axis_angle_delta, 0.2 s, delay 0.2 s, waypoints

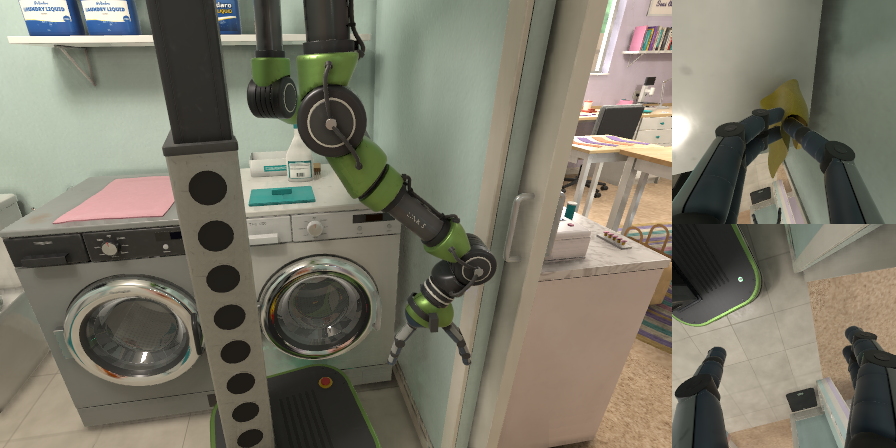R 253 -287 731, 7 -3 -100, 94 -34 8, 126, tips 0 -75 146, 12 74 147, -12 74 147. L 403 425 973, 30 -8 -95, 91 -26 31, 0, tips 0 7 146, 12 -7 148, -12 -7 147. Base. Camera -101 -761 1282, 29 87 -41, 95 -33 -2

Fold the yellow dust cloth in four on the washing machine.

right position: 0.0 0.0 0.0; rotation: -0.15 -0.98 -0.10 0.5; index: 0.0 0.0 0.0; middle: 0.0 0.0 0.0
left position: 0.0 0.1 0.0; rotation: 0.31 0.95 0.06 0.4; thumb: 0.0 -1.0 -0.4; index: 0.0 0.9 -0.4; middle: 0.0 0.7 -0.3
base: 0.0 0.0 0.0
